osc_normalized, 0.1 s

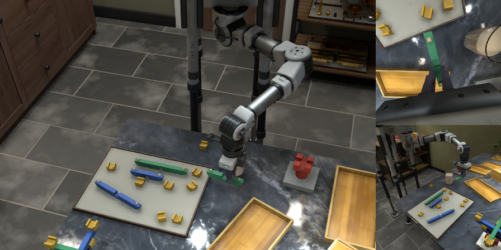R 803 -3 131, 0 0 -100, -93 37 0, 15. Base. Camera 1881 -45 1358, -73 -6 -68, -5 100 -4

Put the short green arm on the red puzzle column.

[-0.040, 0.131, 0.021, 0.000, 0.000, 0.000, 1.00, 0.000, 0.000, 0.000]
